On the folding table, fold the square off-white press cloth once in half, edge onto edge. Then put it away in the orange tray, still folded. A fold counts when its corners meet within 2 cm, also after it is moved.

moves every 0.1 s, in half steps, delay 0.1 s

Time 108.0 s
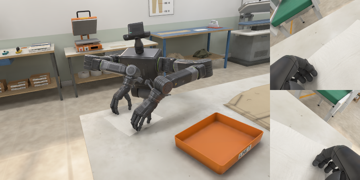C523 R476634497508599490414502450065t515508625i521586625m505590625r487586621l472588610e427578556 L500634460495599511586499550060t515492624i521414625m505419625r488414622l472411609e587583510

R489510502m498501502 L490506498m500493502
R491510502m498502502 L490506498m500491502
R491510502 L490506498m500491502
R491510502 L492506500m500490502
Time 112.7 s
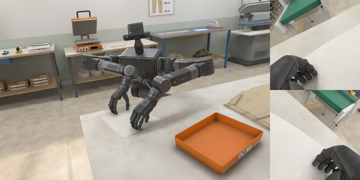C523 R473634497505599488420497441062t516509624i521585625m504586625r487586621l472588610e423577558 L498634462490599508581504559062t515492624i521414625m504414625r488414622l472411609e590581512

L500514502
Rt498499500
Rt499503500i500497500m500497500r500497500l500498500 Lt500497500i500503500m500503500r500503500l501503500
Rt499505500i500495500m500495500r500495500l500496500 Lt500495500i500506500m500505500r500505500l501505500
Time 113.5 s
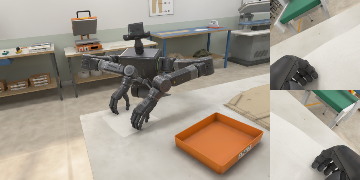C523 R473634497506599488420497440055t515510624i521579625m504581625r488580621l472583610e423578558 L499634462490599508581503559055t515491624i521421625m504421625r488421622l473418609e590581512

Ri500495500m500496500r500495500l500497500 Lt500494500i500505500m500505500r500505500l500504500
Ri500495500m500496501r500495500l500497500 Li500505500m500505500r500505500l500504500
Ri500495500r500496500l500497500 Lt500498500i500504500m500505500r500505500l500504500
Rt499506500i500495500m500496501r500496500l500497500 Li500504500m500505500r500505500l500504500
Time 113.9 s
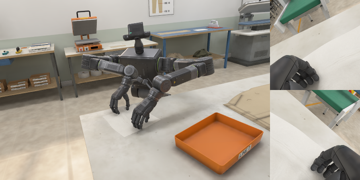C523 R473634497506599488420497440049t516511624i521572625m504577625r488573621l472578610e423578558 L499634462490599508581503559048t515491624i521428625m504428625r488428622l473424609e590581512

Rt499506500i500495500m500496500r500496500l500497500 Li500504500m500505500r500505500l500504500
Rt499507500i500495500m499496500r500496500l500497500 Li500504500m500505500r500505500l500504500
Ri500495500m499496500r500496500l500497500 Li500504500m500505500r500505500l500505500
Ri500495500m500496501r500496500l500496500 Li500504500m500505500r500505500l500505500
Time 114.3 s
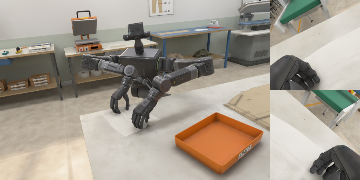C523 R473634497506599488420497440042t515512624i521566625m504573625r488568621l472574610e423578558 L498634462490599508581503559043t515492624i521433625m504434625r488434622l473429609e590581512

Rt500507500i500495500m500496501r500496500l500496500 Li500504500m500505500r500505500l500505500
Ri500495500m500496501r500496500l500496500 Li500504500m500505500r500505500l500505500
Rt499507500i500495500m500496501r500496500l500495500 Li501504500m500505500r500505500l500505500
Rt499507500i500495500m500496500r500496500l500495500 Li501505500m500505500r500505500l500505500
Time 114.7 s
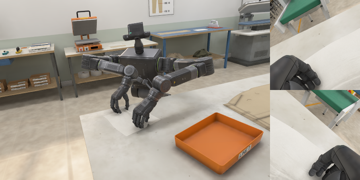C523 R473634497506599488420497440035t516514624i521560625m504569625r488563621l472570610e423578558 L498634462490599508581503559038t515492624i521438625m504439625r488440622l472435609e590581512

Rt499507500i500495500m500496500r500496500l500494500 Li500505500m500504500r500505500l500505500
Rt499508500i500495500m500496501r500496500l500494500 Li500505500m500504500r500505500l500505500
Ri500494500m500496501r500496500l500494500 Li500505500m500504500r500505500l500506500
Rt499508500i500494500m500496501r500496500l500494500 Li500505500m500504500r500505500l500506500
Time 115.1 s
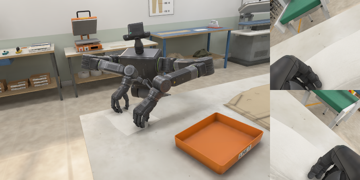C523 R473634497506599488420497440027t516517625i521554626m504563625r488558621l472562610e423578558 L498634462490599508581504559032t515491624i521444625m504444625r488446622l472442609e590581512

Rt499509500i500494499m500496501r500496500l501494500 Li500505500m500504501r500505500l500506500
Rt499509500i500495499m500496501r500496500l501493500 Li500505500m500504501r500505500l500506500
R498514502t499510499m500496500r500496500l500494499 Li500506499m500504501
Rt499510499m500496500r500495500l500494499 Lt500490500i500503499m500500501
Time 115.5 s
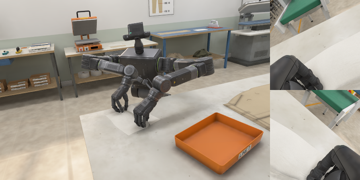C523 R473634497506599488420497440015t516523625i521547624m504558625r488553621l472554610e423578558 L498634462490599508581504559027t515492624i521449626m504450625r487452622l472449610e590581512

Rt499505499m500496500r500495500l500496500 Lt501478499i499506498m500502499
Rm500496501r500496500 Lt502466495i498511495m500505497
Rm500496501 Lt503462490i498514493m501509496
Rm500496501 Lt502471491m501509497
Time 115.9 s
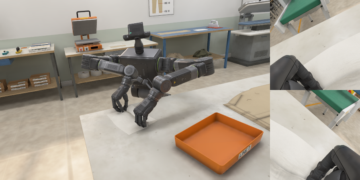C523 R473634497506599488420497440008t516526624i521546624m504552624r487548622l472550610e423578558 L498634462490599508581504559003t517474623i519458622m504453624r488454622l472451609e590581512

Rm500497501 Lt501474491r500499500
Rt499504500 Lt501473491
Rt500515497i499496498m500500499 Lt501472490m500503498
Rt502526492i498490495m500498498
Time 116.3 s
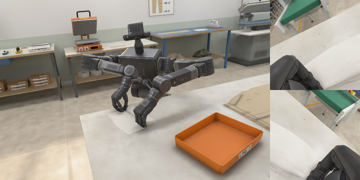C523 R473634497505599488420497440005t516526625i521545624m505547624r487547621l472549610e423578558 L498634462489599508581504559000t518471623i521456623m505458623r488453621l472451609e590582512

Rt503534488i498486493m500495497
Rt503531488i498489494
hold
Rt502530487m501494497
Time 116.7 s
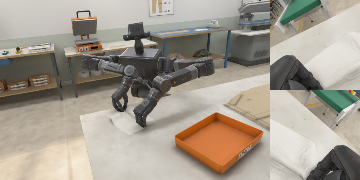C523 R474634497506599488420497440000t516532624i521545624m504547624r487547621l472549610e423578558 L498634462489599508581504559000t518470624i521456623m504458623r488453621l472451609e590582512

R496512501501502504500t503530488i499486493
L500512500498500502500
R498512502500500502500
R496512501500500502500
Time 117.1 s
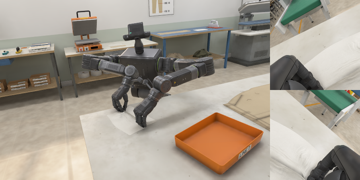C523 R474634497504599488419496441000t516532624i520546624m505547624r487547621l472549610e424577557 L498634462489599507581505559000t518470624i521456623m504458623r488453621l472451609e590582512

R496512501
Lt500472489
R496512501500500502500 L500512502500500502500
R498512502499500504500
L500512500498500502500
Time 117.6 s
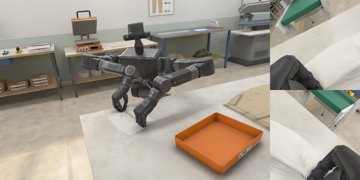C523 R474634497504599487419495441000t516532624i520546624m505547624r487547621l472549610e424577557 L498634462488599507581506559000t518470623i521456623m504458623r488453621l472451609e591582512

R496512501499500504500 L500512500498500502500
L500512502497500503500
R498512502499500504500
L500512500497500503500
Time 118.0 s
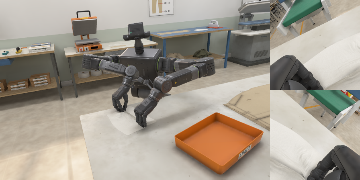C523 R474634497503599485420493441000t516532624i520546624m505547624r487547621l472549610e424577557 L498634462486599505580509559000t518470623i521456624m504458623r488453622l472451609e592582513

R498514502499500504500
hold
R496514501502500502500
hold
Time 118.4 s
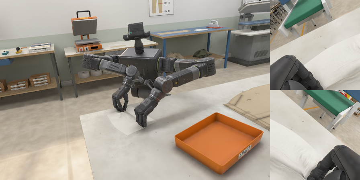C523 R474634497501599485420492441000t516532624i520546624m505547624r487547621l472549610e425577557 L498634462485599504580510559000t518470623i521456624m504458623r488453622l472451609e592583513

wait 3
L500510502497500503500t500475491i499510495m501501499r500498500l500499500
L502508502494500507500t499486496i500496500m500491501r499490501l499493500
L502506502494500507500t498500500i501483502m500477504r500484501l499482501
L500506500497500505500t498506501i502480502m500476503r500482501l500481500
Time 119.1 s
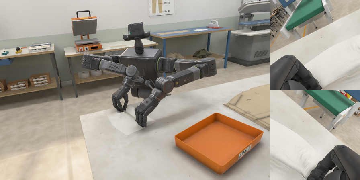C523 R474634497502599485420492441000t516532624i520546624m505547624r487547621l472549610e424577557 L499634462482598502580514559000t517467623i519451624m504452624r487447622l471446610e594583514

L498504500497500503500t497511502i501483500m501482500r501490499l501488499
Lt497512502i500490500m500490499r500493499l502494499
Lt497512502i500496500m500498500
L502506502t497512502
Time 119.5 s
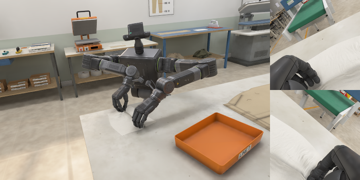C523 R473634497502599485420492441000t516532624i520546624m505547624r487547621l472549610e424577557 L498634462480598500580517558024t516470623i521432625m504430625r488432622l473430609e595584514

Lt497512502m500502500
Lt498512502
hold
Lt498511501
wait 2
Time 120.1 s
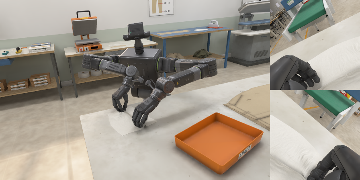C523 R473634497502599485420492441000t516532624i520546624m505547624r487547621l472549610e424577557 L498633462480598500579517558028t515475624i521431625m504431625r487431622l473429609e595584514

L500512500506500493500
L500512500511500486500
L498514500512500482500t499509502
L498514500512500484500
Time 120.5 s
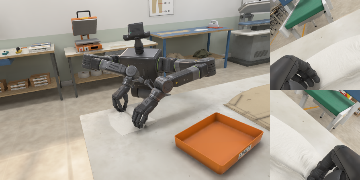C523 R473634497502599485420492441000t516533624i520546624m505547624r487547621l472549610e424577557 L498634462485599505580509559029t515476624i521431625m504431625r487431622l473429609e593583513

L500512502506500489500
L502512502503500495500t499507501
hold
hold
